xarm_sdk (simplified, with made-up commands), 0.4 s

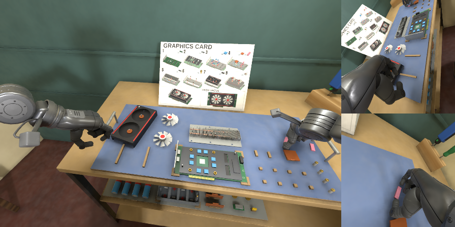R 587 -373 6, 0 0 -100, 87 -50 0, 25, tips 16 19 106, 17 75 107, 6 43 74, -10 41 65, -22 39 59. L 406 287 122, 0 0 -100, -64 77 0, 10, tips 17 -29 107, 18 -65 108, 7 -43 74, -10 -40 66, -22 -39 60. Base. Camera 146 13 515, 73 12 -68, 14 -99 -2
right.set_servo_cartesian([587.2, -373.0, 6.0, 179.8, -0.1, 60.0])
right.set_gripper_position(222)
right.move_thumb(16.3, 19.1, 106.1)
right.move_index(16.5, 75.2, 107.3)
right.move_middle(6.3, 43.1, 74.4)
right.move_ring(-10.2, 40.7, 65.4)
right.move_little(-21.5, 39.3, 59.5)
left.set_servo_cartesian([405.9, 287.0, 122.2, -179.8, 0.0, -139.9])
left.set_gripper_position(85)
left.move_thumb(17.4, -29.2, 106.6)
left.move_index(17.5, -64.6, 107.7)
left.move_middle(6.6, -43.0, 73.9)
left.move_ring(-10.2, -40.4, 65.9)
left.move_little(-21.6, -38.8, 59.8)
base.move(0.0, 0.0, 0.0)

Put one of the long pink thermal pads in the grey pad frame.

right.set_servo_cartesian([587.1, -373.0, 4.8, 179.9, -0.1, 60.0])
right.set_gripper_position(168)
right.move_thumb(16.3, 23.1, 106.2)
right.move_index(16.5, 69.3, 107.2)
right.move_ring(-10.2, 40.6, 65.2)
right.move_little(-21.4, 39.6, 59.1)
left.set_servo_cartesian([405.8, 286.9, 122.2, -179.8, 0.0, -139.9])
left.set_gripper_position(87)
left.move_thumb(17.4, -28.9, 106.7)
left.move_index(17.3, -64.5, 107.6)
left.move_middle(6.6, -43.1, 74.0)
left.move_ring(-10.2, -40.4, 65.1)
left.move_little(-20.5, -38.7, 59.2)
